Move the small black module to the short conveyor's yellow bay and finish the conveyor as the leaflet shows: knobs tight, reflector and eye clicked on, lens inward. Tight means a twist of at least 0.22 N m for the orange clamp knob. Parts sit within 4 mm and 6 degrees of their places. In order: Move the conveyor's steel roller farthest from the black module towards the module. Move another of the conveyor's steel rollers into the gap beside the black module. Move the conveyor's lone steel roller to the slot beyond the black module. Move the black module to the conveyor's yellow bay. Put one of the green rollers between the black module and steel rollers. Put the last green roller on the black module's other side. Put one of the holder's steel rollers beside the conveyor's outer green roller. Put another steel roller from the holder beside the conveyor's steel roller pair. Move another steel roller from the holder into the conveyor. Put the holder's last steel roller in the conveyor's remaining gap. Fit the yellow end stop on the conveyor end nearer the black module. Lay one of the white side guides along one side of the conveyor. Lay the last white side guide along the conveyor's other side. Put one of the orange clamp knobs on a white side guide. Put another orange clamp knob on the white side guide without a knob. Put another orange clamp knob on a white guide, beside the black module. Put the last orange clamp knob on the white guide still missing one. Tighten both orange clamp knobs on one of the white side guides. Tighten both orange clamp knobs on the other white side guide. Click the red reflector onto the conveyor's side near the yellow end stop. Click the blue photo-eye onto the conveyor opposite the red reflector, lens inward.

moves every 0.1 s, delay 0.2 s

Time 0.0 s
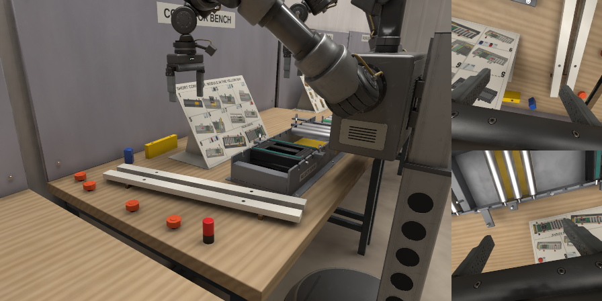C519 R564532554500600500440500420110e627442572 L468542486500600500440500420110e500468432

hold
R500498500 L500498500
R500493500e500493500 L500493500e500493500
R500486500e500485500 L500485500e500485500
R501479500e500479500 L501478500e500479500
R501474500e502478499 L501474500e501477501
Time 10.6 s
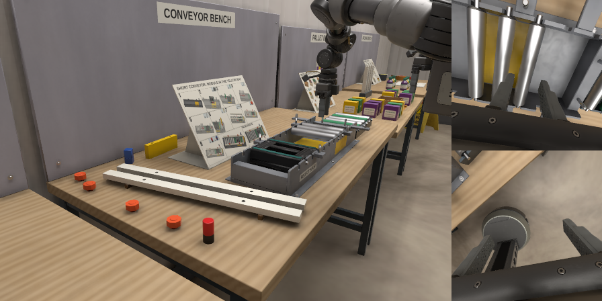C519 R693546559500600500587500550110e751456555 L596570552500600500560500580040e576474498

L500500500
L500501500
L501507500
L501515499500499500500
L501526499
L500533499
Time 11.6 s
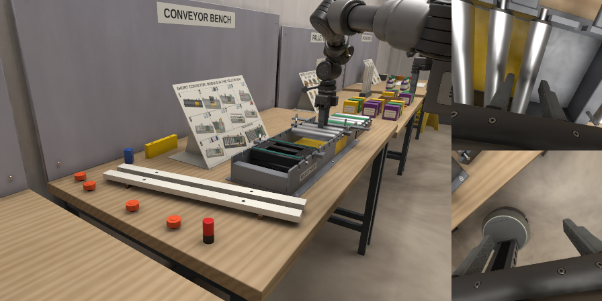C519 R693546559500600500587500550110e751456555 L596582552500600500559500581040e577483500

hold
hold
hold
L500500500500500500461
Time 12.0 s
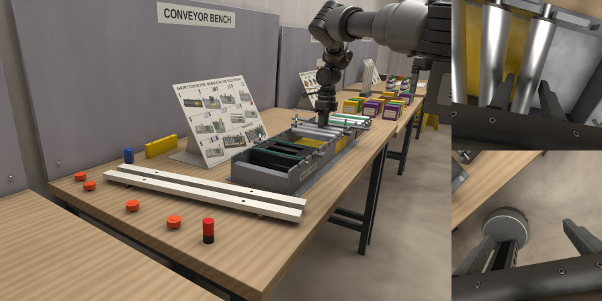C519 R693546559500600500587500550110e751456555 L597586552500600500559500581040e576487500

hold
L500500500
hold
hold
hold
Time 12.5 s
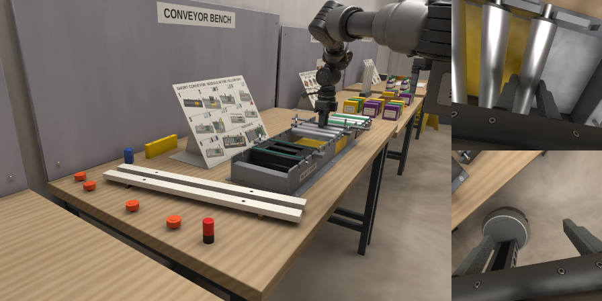C519 R693546559500600500587500550110e751456555 L596586552500600500559500581029e576487500

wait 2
L500492500
L500484500
L500474500
L499468498
L492472488
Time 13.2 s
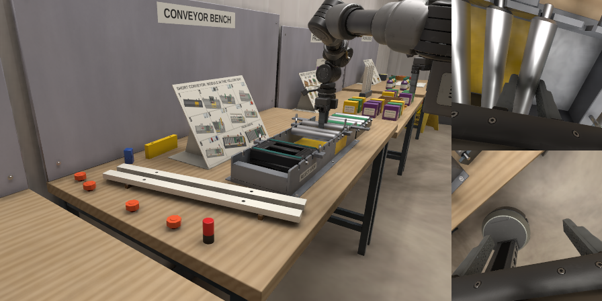C519 R693547559500600500587500550110e751456555 L596582552500600500559500581029e576485500

L483481476
L472491462
L465496452e450487470
L461499447e449489465
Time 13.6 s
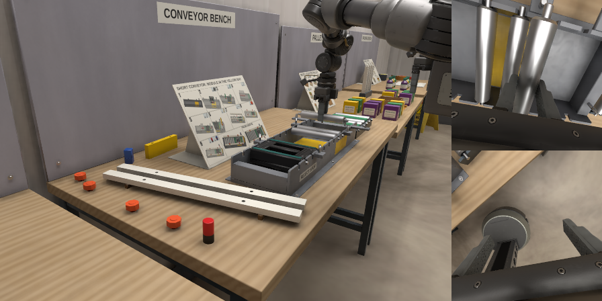C519 R694547559499600500587500550110e751456555 L592572546500600501559500581029e569477496

L462501446e451493462
L465503449e456496462
L469504455e464497465
L476506466
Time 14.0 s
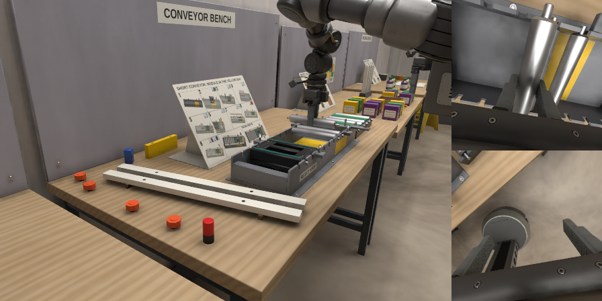C519 R693546559500600500587500550110e751456555 L576572525500600501559500581029e548473482

L484506477
L491506488
L497504495
L500502499
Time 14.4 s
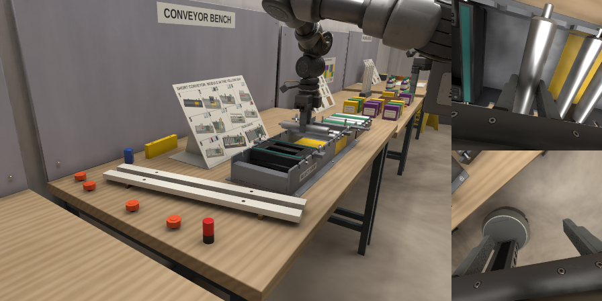C519 R693546559500600500587500550110e751456555 L567575512500600500559500581029e536473471

hold
hold
hold
L499508499
L499516499
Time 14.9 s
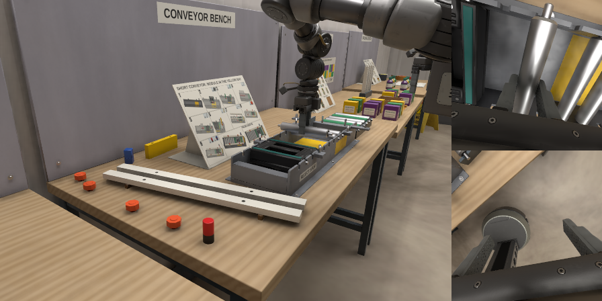C519 R693546559500600500587500550110e751456555 L567576512500600500559500581029e535474470

L499522499
L500521500
L500516500
L500509500500500500510
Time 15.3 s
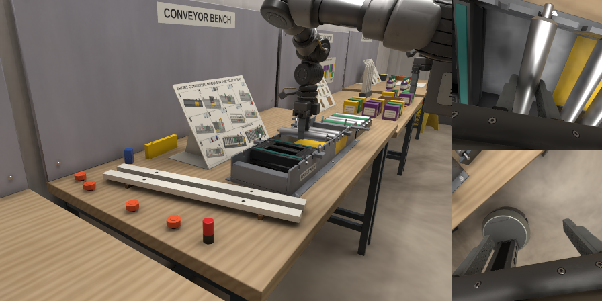C519 R693546559500600500587500550110e751456555 L566581512500600500559500581029e535478471

hold
hold
hold
hold
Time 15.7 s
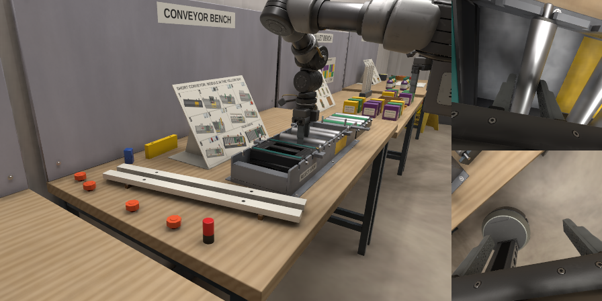C519 R693546559500600500587500550110e751456555 L566586512500600500559500581035e535481472

hold
hold
L500492500
L500484500
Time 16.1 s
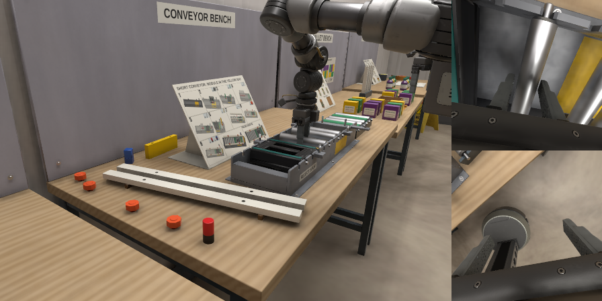C519 R693546559500600500587500550110e751456555 L566586512500600500559500581039e535481472

L500475500e502479496
L502472502
L510473514
L520478527
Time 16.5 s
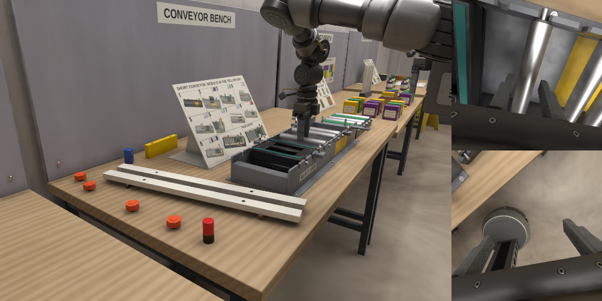C519 R693547559500600500587500550110e751456555 L566579512500600500559500581039e535477471

L529483540
L534486548
L535490549
L533493544
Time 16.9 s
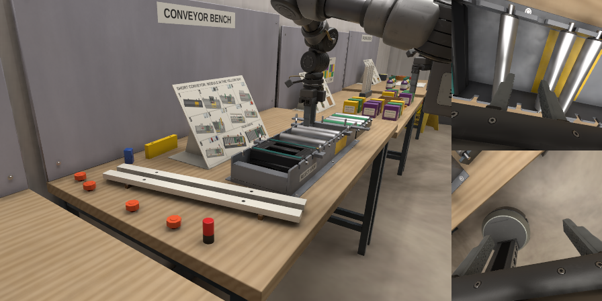C519 R693546559500600500587500550110e751456555 L575570524500600500559500581039e543471477

L525497533e534501523
L516501522
L507504511
L503505504
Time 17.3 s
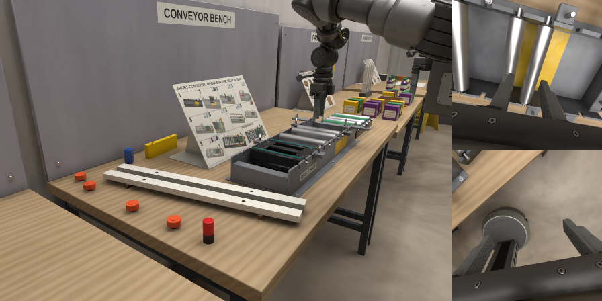C519 R693546559500600500587500550110e751456555 L588568540500600499559501581039e560472490

hold
hold
hold
hold
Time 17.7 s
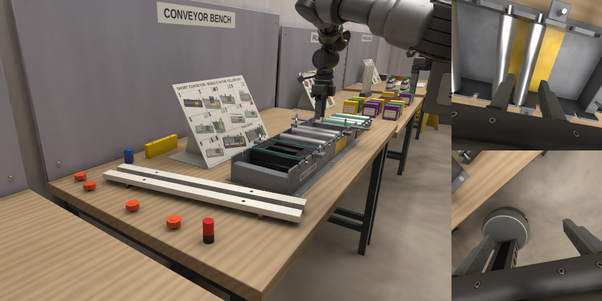C519 R693546559500600500587500550110e751456555 L589569542500600500559500581039e563473492

L500507500
L500515500500501500500
L500526499
L500533499
L500531499
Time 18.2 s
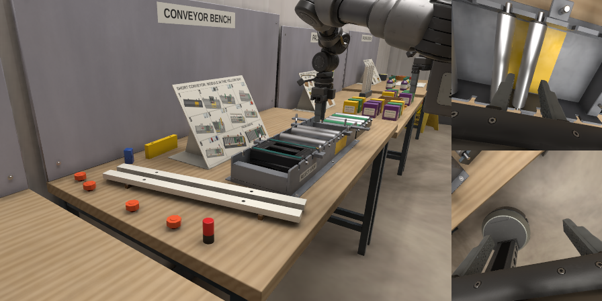C519 R693546559500600500587500550110e751456555 L589573542500600500560500580039e563475493

L500523500
L500513500
L500507500
hold
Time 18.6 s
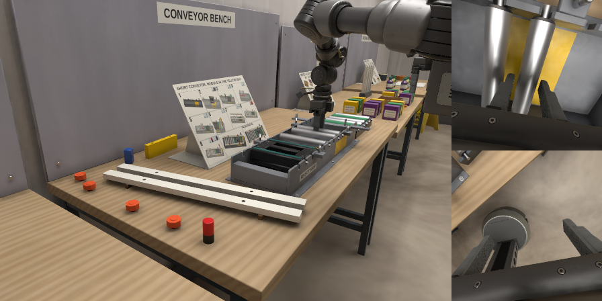C519 R693546559500600500587500550110e751456555 L589585542500600500560500580039e563484494

hold
hold
L500500500500500500461
hold
hold
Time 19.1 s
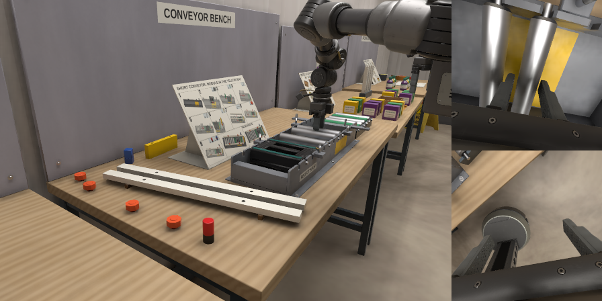C519 R693546559500600500587500550110e751456555 L589586542500600500560500580039e563485495

hold
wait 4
L500492500
L500483500
L500473500
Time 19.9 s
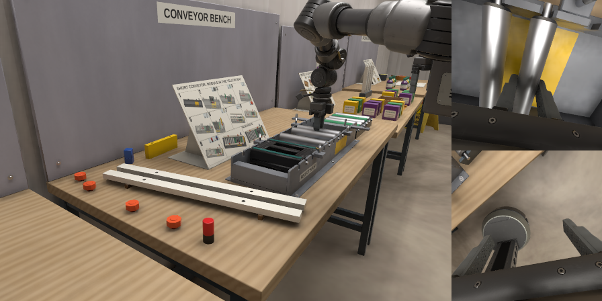C519 R693546559500600500587500550110e751456555 L589586542500600500560500580029e564485495

L498469497
L492473488e487477488
L483482476e477481482
L472491462e463486472
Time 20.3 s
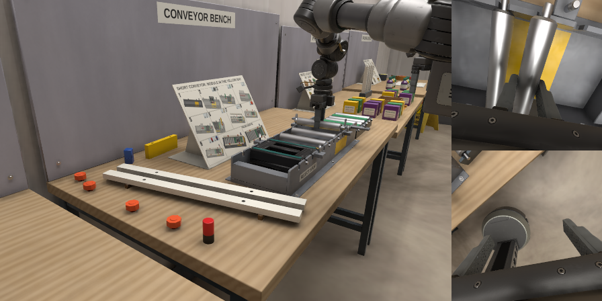C519 R693546559500600500587500550110e751456555 L589577541500600500560500580029e562479493

L465496452e456491465
L461500447e454493459
L462501446e457495457
L465503449e463496458
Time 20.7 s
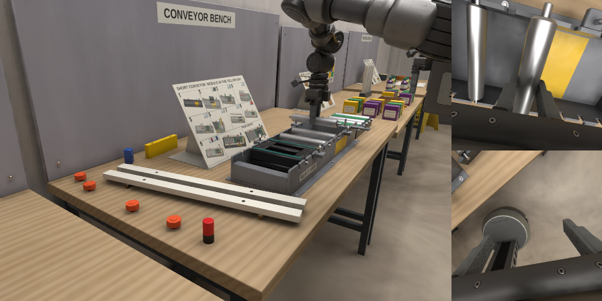C519 R693547559500600500587500550110e751456555 L579572528500600500560500580029e549473483

L468503455
L476505466
L484506478
L492506489
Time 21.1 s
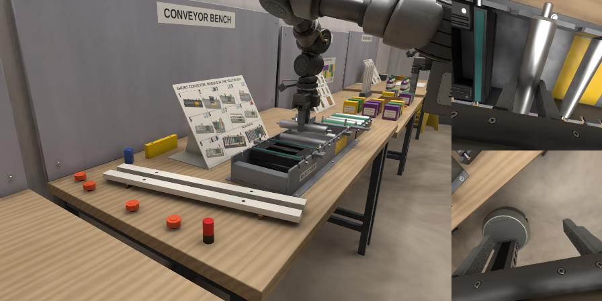C519 R693546559500600500587500550110e751456555 L564573508500600500560500580029e533471466

L497505496
hold
hold
hold
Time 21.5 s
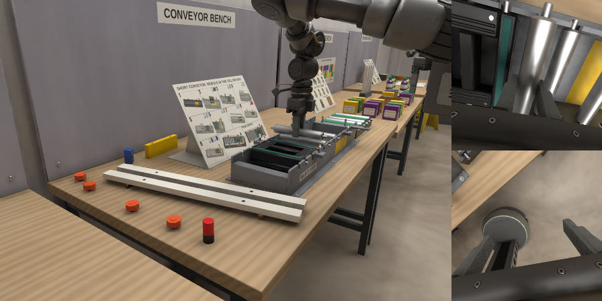C519 R693546559500600500587500550110e751456555 L559576502500600500560500580029e528473460

hold
L500508500
L501516501500499500500
L501522501
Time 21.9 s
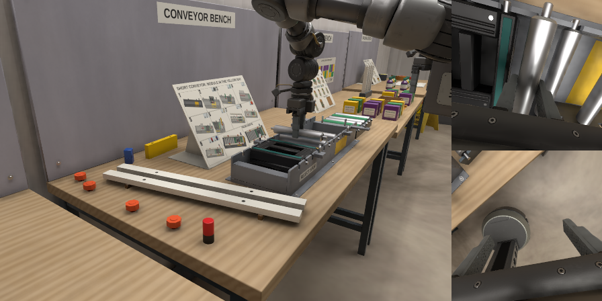C519 R693546559500600500587500550110e751456555 L559576502500600500560500580029e528473461

L500521501
L500516500
L500509500501500500510
L501503500
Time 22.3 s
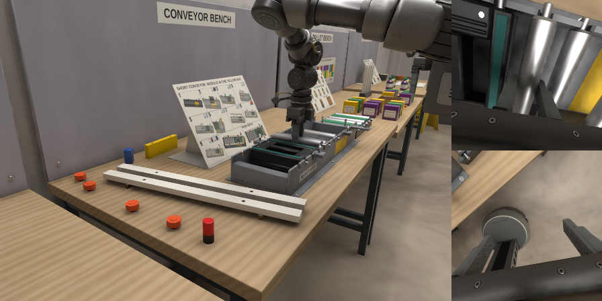C519 R693546559500600500587500550110e751456555 L559584502500600499559501580029e528479463

L501501500
hold
hold
hold
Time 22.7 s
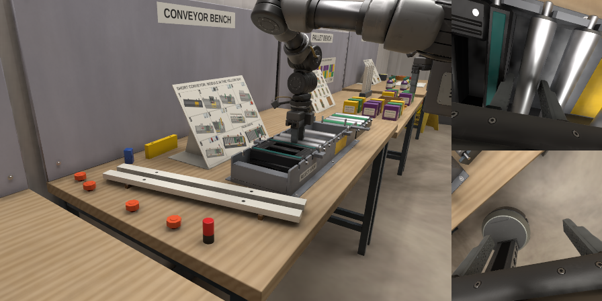C519 R693546559500600500587500550110e751456555 L559586502500600500559500580039e528481463

L500492500
L500484500
L500475500
L502471502
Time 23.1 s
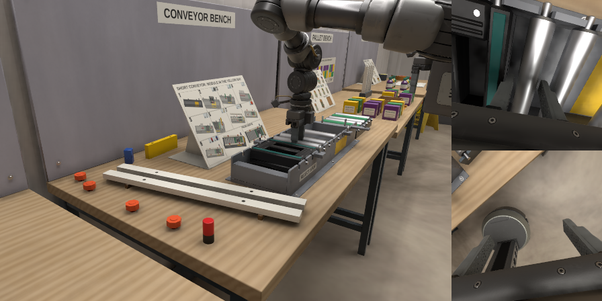C519 R693546559500600500587500550110e751456555 L559584502500600500559500580039e528480463

L510473513
L519478527
L529483541
L534487548
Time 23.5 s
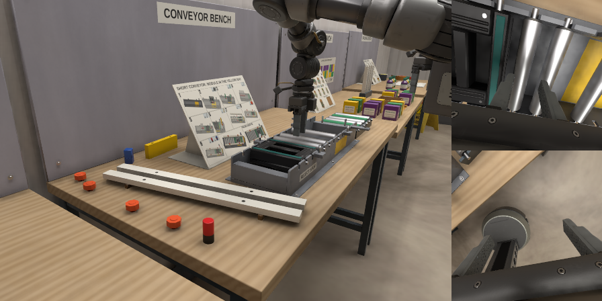C519 R693546559500600500587500550110e751456555 L562574505500600500559500580039e529473462

L535490549
L532493545
L524497533
L515501521
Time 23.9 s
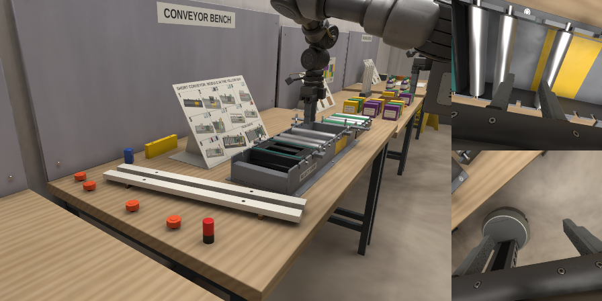C519 R693547559500600500587500550110e751456555 L575568524500600500559500580039e542471477

L508504511
L503504505
hold
hold
